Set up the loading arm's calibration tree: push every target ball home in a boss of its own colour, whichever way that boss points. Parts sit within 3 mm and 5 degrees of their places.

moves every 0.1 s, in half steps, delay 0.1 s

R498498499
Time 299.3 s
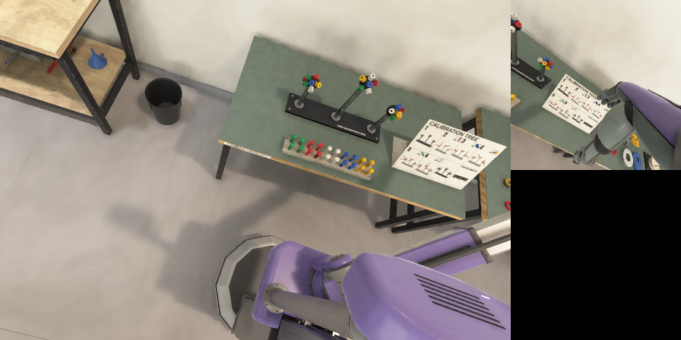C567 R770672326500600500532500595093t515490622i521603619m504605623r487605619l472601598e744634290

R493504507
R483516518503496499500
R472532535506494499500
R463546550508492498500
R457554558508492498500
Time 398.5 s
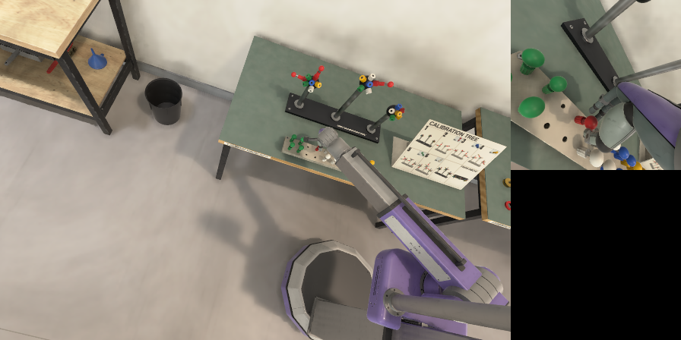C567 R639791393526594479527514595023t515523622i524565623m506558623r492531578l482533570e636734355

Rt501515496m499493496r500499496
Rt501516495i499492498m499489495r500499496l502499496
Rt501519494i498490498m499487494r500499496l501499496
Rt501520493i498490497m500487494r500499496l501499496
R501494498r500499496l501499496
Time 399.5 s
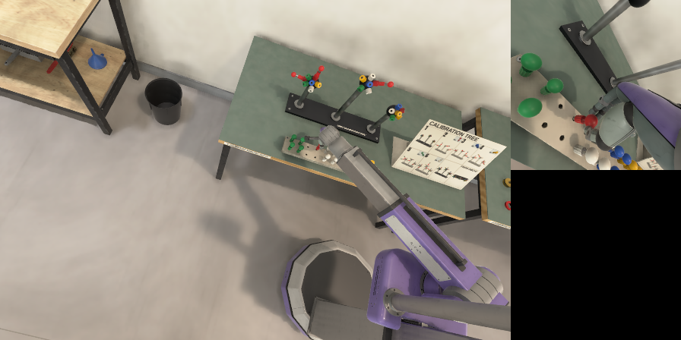C567 R639788393526594479527514595017t515527622i523561622m507558623r492528568l484530559e636731355

R501446503
R502434504r500500497l500501500
R508426506499500502500
R517422507499500504500
R535424509498500511500
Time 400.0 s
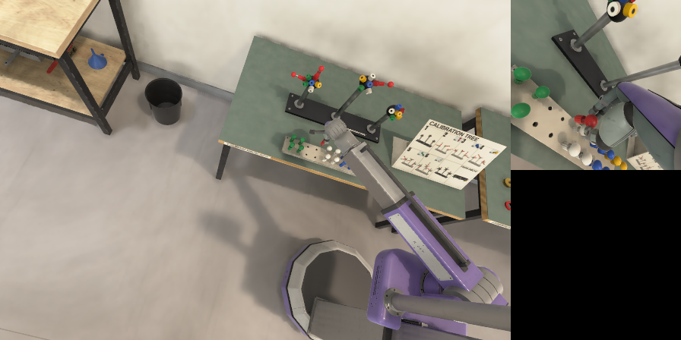C567 R640773394526594479527514595017t515527622i523561622m507558623r492528564l483531557e637719356

R558432514497502519500
R578440516497504527500
R587446517495504530500t501524491i499490497m498486493
R592448517495504530500t502527489i499488497m498485493
R596450518495506533500t502530487i498487496m498483491
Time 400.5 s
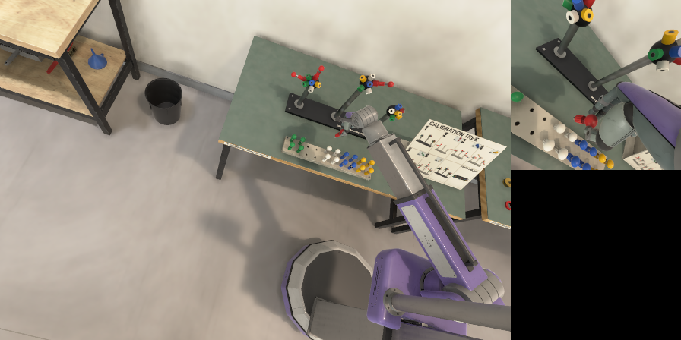C567 R654757397508597476525522594017t515527622i523561622m507558622r492528564l483531557e658703359

R597450516495506533500
R597450516495506533500i497486495
R596450518495504533500
R596452518497504534500
R598456519498504532500
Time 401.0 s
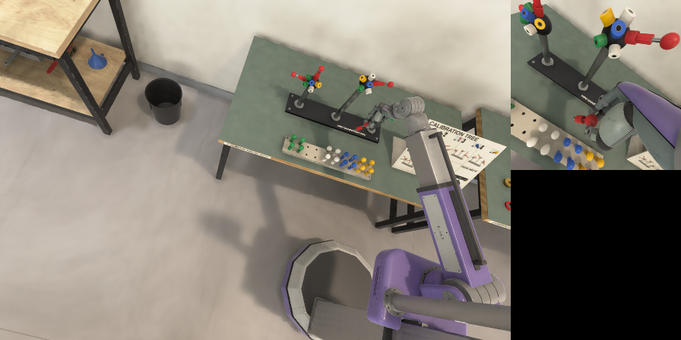C567 R678744402479593472521533592016t515528621i523561622m506558623r492528564l483531557e691692365

R597460521500502529500
R598464522502502526500
R598470522505500525500
R600474523507498522500
R599478524511498519500
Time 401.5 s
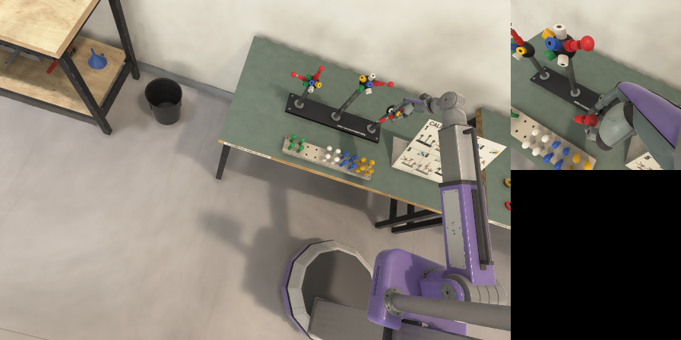C567 R702734408455585473514537592016t515528621i523561622m506558623r492528564l483531557e723687370

R599484524516498515500
R601490526518496512500
R601496526522494510500
R599500524524494507500
R597502523528494504500
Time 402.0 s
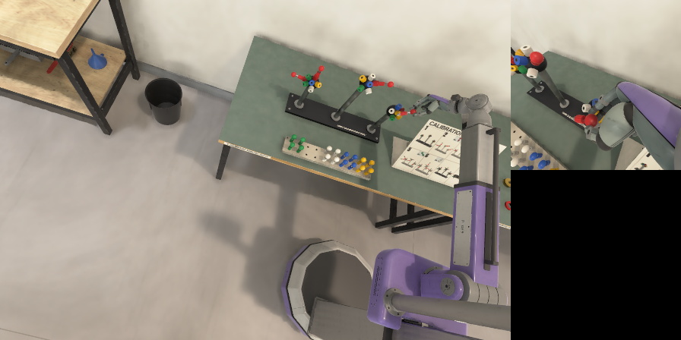C567 R727731415445581482506525597016t515528621i523561622m506558622r492528564l483531557e751689372

R593504526528494504500
R577512525524494504500
R553522525522496503500
R525526521516498501500
R501522510509498501500
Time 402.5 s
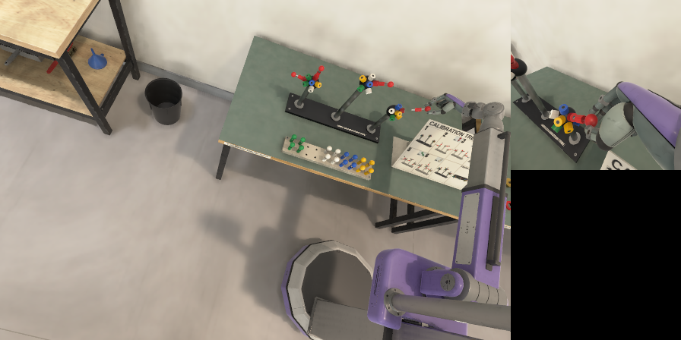C567 R748734423442581498499502600016t515528621i523561622m506558622r492528564l483531557e772696373

R489512502
R491504499t500521492i499490497m499487494l501500500
Rt500519493m499488494
hold
Ri498491497
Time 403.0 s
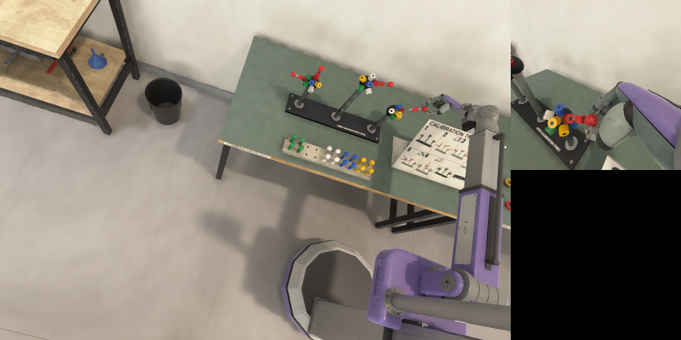C567 R747738425442581500498499600016t514528621i524561622m505558623r492528564l483531556e772700374

hold
hold
hold
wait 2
R494502498498500499500
R488504500498498499500
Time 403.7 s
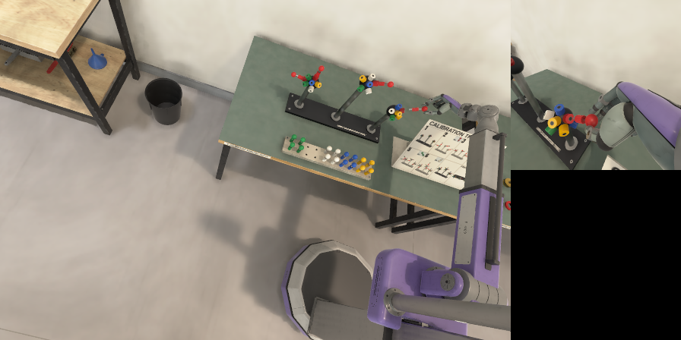C567 R747738425442581500498499600016t514528621i524561622m505558622r492528564l483531556e772700374

R486506500498496499500
R486506500
R487506501
R490506501
R491506499
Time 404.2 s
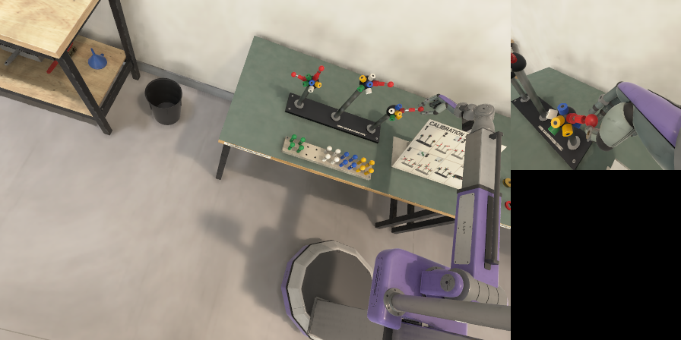C567 R744740426442582498497500600016t514528621i524561622m505558622r492528564l483531556e769702375

R491504499
hold
hold
R502498497
hold
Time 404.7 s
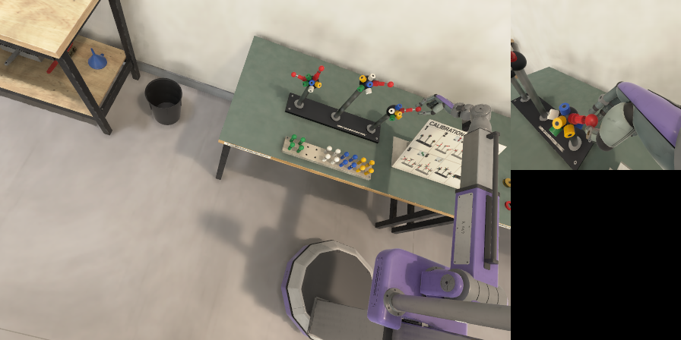C567 R742741426442582498497500600016t514528621i524561622m505558622r492528564l483531556e767703375

hold
R498500499
R496502499
R493502500
R494502498
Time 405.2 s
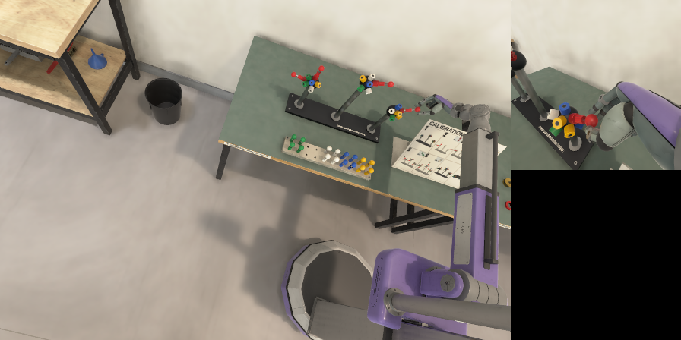C567 R742742426442582498497500600016t514528621i524561622m505558622r492528564l483531556e767703376

R494502498
R494502498
R494502498t502523491i498489497m500487494
R494502498t503526490i498488497m500486493
Rt503529488i498486496m500485492
hold
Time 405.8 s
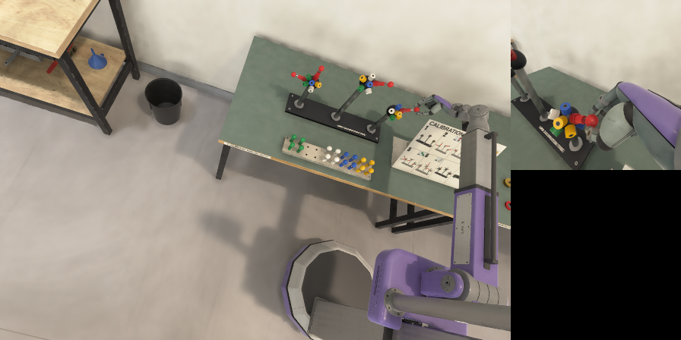C567 R741742426442582498497500600016t514528621i523560622m505557622r492528564l483531556e766704376

Rm501485492
hold
R496500499
R498498499
R501496498
R502494497500500500500
hold
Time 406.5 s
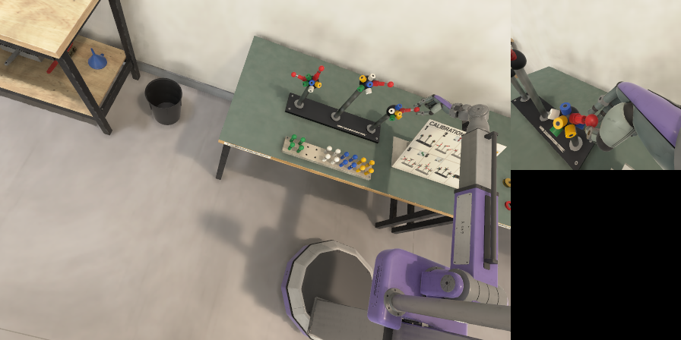C567 R741742426442582498497500600015t514528621i524560622m504557622r492528564l483531556e766704376

hold
Rt502515495i498493498m501493497
Rt500499500i500499500m500499500r500500501
Ri500501500m500501500r500500499
Rt500499500r500500499
Ri500501500m500500499r500500499
Rt500499500m500500499
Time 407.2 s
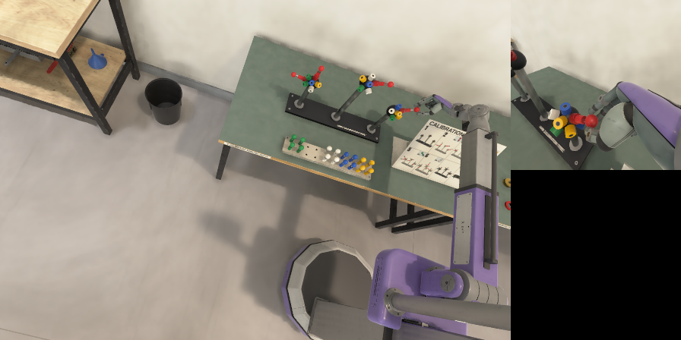C567 R741742426442582498497500600020t514526621i525562623m504559622r493528564l483531556e766704375

Rt500496500i500505500m500505500r500500501l500500501
Rt501494500i500508500m501513500r499500503l500500502
Rt501497500i499507500m502514500r499501509l499500508
Rt501500500i499505500m502508500r499501507l500499508
Rm501501500r500501505l500501509
Rr500501503l500501505
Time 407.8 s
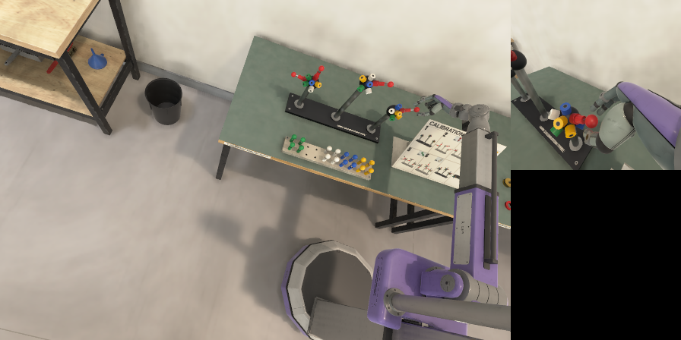C567 R741742426442582498497500600035t514522621i524571623m506573622r492529572l483530564e766704376

R504492498r500501503l500502504
R512484496r500501503l500501505
R519476496r500501503l500501502
R524470497l500501502
R524468497r499501501l500501502
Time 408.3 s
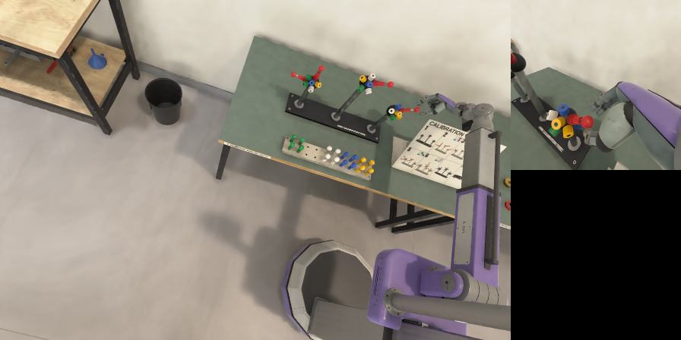C567 R744739426442582498497500600033t515523621i524571623m506571622r492531577l482532569e768702375

R521472497
R514482497l500500501
R507490497
hold
hold
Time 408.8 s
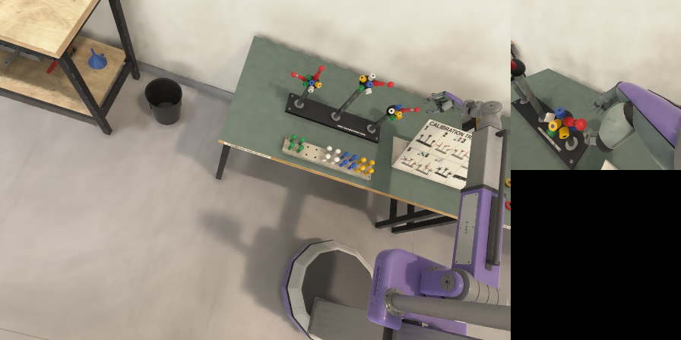C567 R748734426442582498497500600033t515523621i524571623m506571622r491532579l482532570e772697376

hold
R491492496499502502500
R479486496497506501500
R459478492496510502500
R443476489493514503500
R424478481493518500500
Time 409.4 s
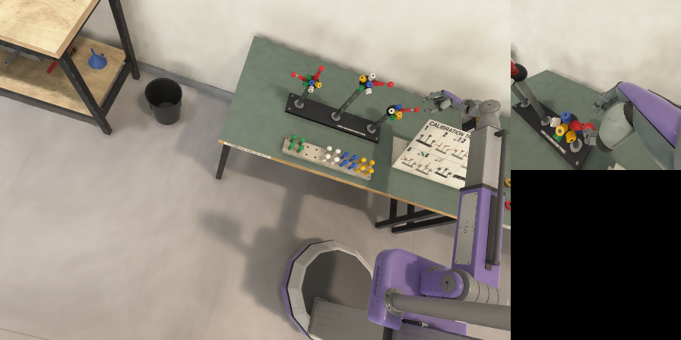C567 R742731425441581499502503600033t515523621i524571623m506571622r491532579l482532570e767695374

R411482475494520498500
R406492464494518494500
R406504457494514491500
R410520451494512487500
R417530448497508483500
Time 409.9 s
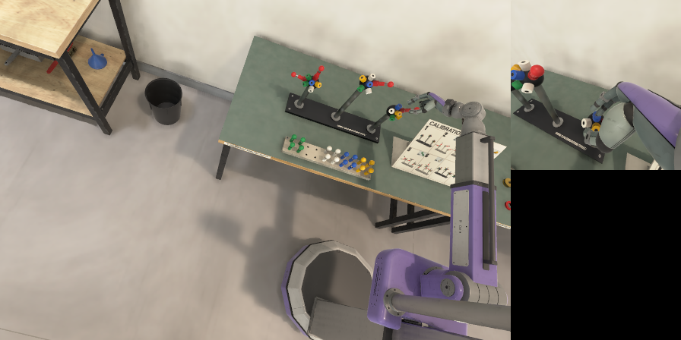C567 R719730418445584503518508598033t515523621i524571623m506571622r491532579l482532570e743691365

R425540443497504479500
R431548440497502479500
R435554438498502477500
R438554438498500477500
R436556437498500477500
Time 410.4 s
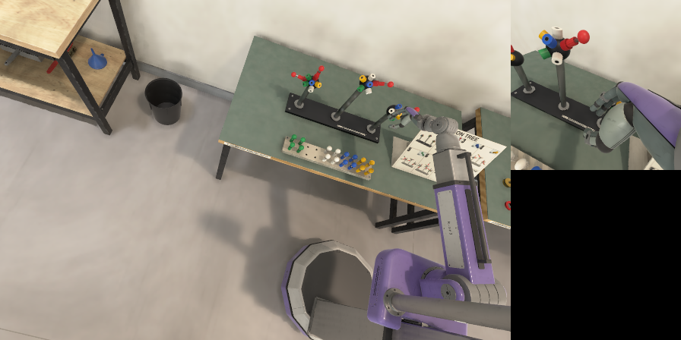C567 R700743403462593503523506597033t515523621i524571623m506571622r491532579l482532570e719697350

R437556439498500477500
R437556439497500476500
R440556439497500476500
R440556439498498477500
R440556441498498477500
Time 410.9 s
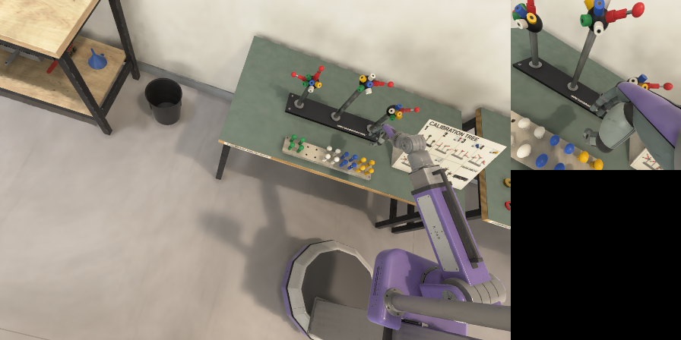C567 R685759388482598502524503597033t515523621i524571623m506571622r491532579l482532570e698708336

R444556444497500479500
R449558450498500482500
R459562456499500487500
R470564466499500490500
R484564477499500494500
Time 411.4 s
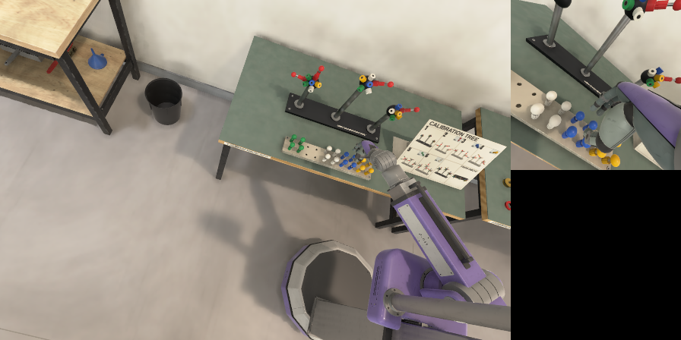C567 R672775375498600501524500597033t515523621i524571623m506571622r491532579l482532570e681720324

R493562488
R499552494
R501540498
R501530498
R501526498
